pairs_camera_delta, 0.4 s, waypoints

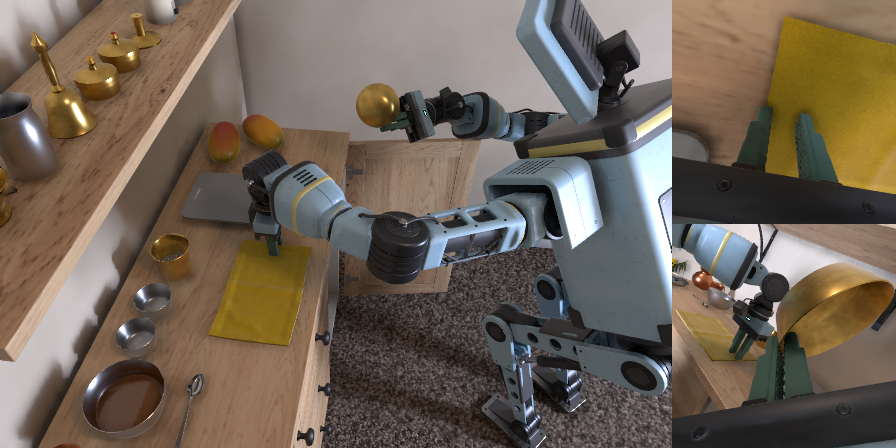R 113 -226 1211, -78 30 -54, -34 -94 -4, 4. L -135 47 1184, 0 71 71, -14 70 -70, 23. Camera 1687, 0 -71 -71

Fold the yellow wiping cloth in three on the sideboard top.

R: position x=+0 y=+0 z=+0 rotation rx=+0.1 ry=+0.0 rz=+0.0 grip=-4 | L: position x=+0 y=+3 z=+3 rotation rx=+0.0 ry=+0.0 rz=+0.1
